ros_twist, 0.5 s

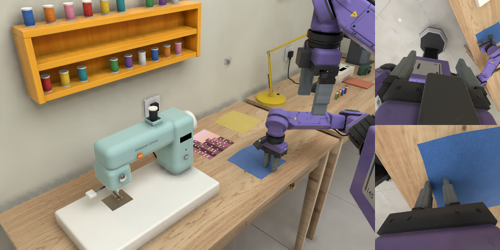R 312 -415 773, 0 0 -100, 69 -73 0, 26. L 358 -28 1245, 0 0 -100, 0 -100 0, 94. Camera 625 651 1556, 2 -87 -49, -100 -2 0

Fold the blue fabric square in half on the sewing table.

right_twist: {linear: {x: 0.000, y: -0.001, z: -0.003}, angular: {x: 0.00, y: 0.00, z: 0.00}}
right_gripper: {position: 0.022}
left_twist: {linear: {x: 0.000, y: 0.000, z: 0.000}, angular: {x: 0.00, y: 0.00, z: 0.00}}
left_gripper: {position: 0.094}
